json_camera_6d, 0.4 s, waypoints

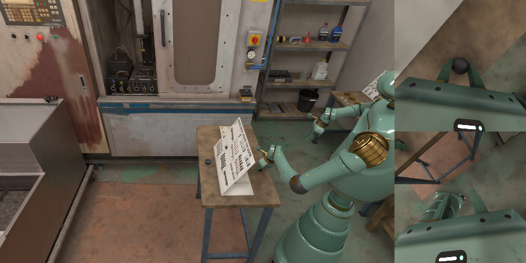R 723 38 1573, -35 67 65, 32 -57 76, 46. L 406 236 1554, -23 57 79, 83 -32 47, 37. Base. Camera 1991, 3 -80 -61
{"right": {"position": [0.723, 0.038, 1.573], "rotation": [-0.879, -0.477, 0.015, 0.320, -0.566, 0.760], "gripper": 0.046}, "left": {"position": [0.406, 0.236, 1.554], "rotation": [-0.516, -0.758, 0.398, 0.826, -0.317, 0.466], "gripper": 0.037}, "base": [0.000, 0.000, 0.000]}

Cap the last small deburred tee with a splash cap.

{"right": {"position": [0.723, 0.038, 1.573], "rotation": [-0.879, -0.476, 0.015, 0.320, -0.566, 0.760], "gripper": 0.046}, "left": {"position": [0.407, 0.227, 1.547], "rotation": [-0.516, -0.758, 0.398, 0.826, -0.317, 0.467], "gripper": 0.027}, "base": [0.000, 0.000, 0.000]}
